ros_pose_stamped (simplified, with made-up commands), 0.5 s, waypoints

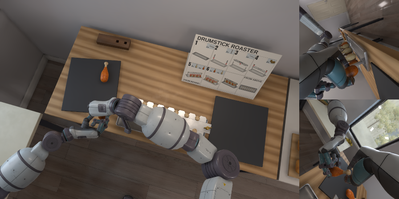R 602 301 202, 30 24 -92, -33 93 13, 10, tips 22 35 153, 23 77 155, 8 54 93. L 575 310 123, 95 -16 -26, 17 99 1, 20, tips 22 -30 153, 23 -87 155, 9 -55 79. Base. Camera 418 12 1216, 27 8 -96, 28 -96 0
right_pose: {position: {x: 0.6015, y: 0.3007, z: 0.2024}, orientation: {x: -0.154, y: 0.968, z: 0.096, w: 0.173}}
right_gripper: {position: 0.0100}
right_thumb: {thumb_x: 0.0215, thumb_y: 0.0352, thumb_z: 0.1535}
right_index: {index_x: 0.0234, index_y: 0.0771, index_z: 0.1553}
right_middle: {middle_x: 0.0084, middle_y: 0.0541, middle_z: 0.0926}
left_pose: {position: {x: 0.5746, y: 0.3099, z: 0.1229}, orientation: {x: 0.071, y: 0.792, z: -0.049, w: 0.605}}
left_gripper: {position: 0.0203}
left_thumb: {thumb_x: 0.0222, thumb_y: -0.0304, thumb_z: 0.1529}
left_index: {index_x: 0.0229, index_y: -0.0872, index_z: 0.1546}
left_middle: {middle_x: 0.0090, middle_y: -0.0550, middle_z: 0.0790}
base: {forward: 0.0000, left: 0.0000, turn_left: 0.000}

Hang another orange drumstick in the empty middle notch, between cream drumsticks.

right_pose: {position: {x: 0.6015, y: 0.3008, z: 0.2024}, orientation: {x: -0.154, y: 0.968, z: 0.096, w: 0.173}}
right_gripper: {position: 0.0000}
right_thumb: {thumb_x: 0.0225, thumb_y: 0.0486, thumb_z: 0.1499}
right_index: {index_x: 0.0257, index_y: 0.0654, index_z: 0.1518}
right_middle: {middle_x: 0.0085, middle_y: 0.0540, middle_z: 0.0861}
left_pose: {position: {x: 0.5738, y: 0.3096, z: 0.1229}, orientation: {x: 0.071, y: 0.792, z: -0.048, w: 0.605}}
left_gripper: {position: 0.0192}
left_thumb: {thumb_x: 0.0222, thumb_y: -0.0293, thumb_z: 0.1530}
left_index: {index_x: 0.0236, index_y: -0.0874, index_z: 0.1547}
left_middle: {middle_x: 0.0090, middle_y: -0.0542, middle_z: 0.0790}
